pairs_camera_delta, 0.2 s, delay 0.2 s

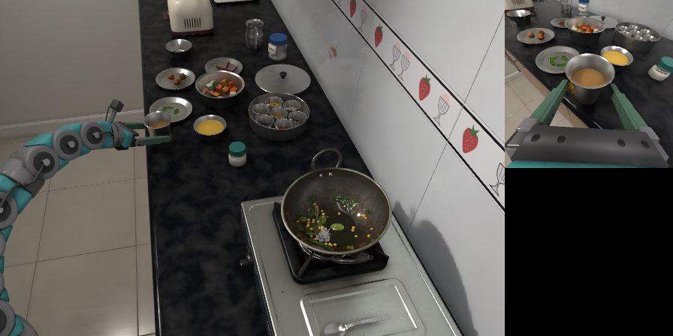R -281 -104 1234, 57 -12 82, 76 47 -46, 80. Camera 1703, 1 -71 -70

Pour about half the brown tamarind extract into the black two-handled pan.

position x=+19 y=-3 z=+29 rotation rx=+0.3 ry=+0.0 rz=-0.2
